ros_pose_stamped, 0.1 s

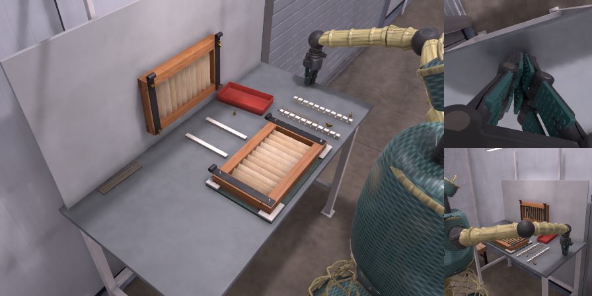R 852 -541 13, 0 0 -100, -93 38 0, 3. Base. Camera -108 895 1127, 55 -48 -69, -66 -75 0
pose: {position: {x: 0.8522, y: -0.5406, z: 0.0133}, orientation: {x: -0.558, y: 0.830, z: 0.001, w: 0.002}}
gripper: {position: 0.0026}
base: {forward: 0.0000, left: 0.0000, turn_left: 0.000}

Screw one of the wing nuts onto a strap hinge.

pose: {position: {x: 0.8525, y: -0.5414, z: 0.0254}, orientation: {x: -0.558, y: 0.830, z: 0.001, w: 0.002}}
gripper: {position: 0.0000}
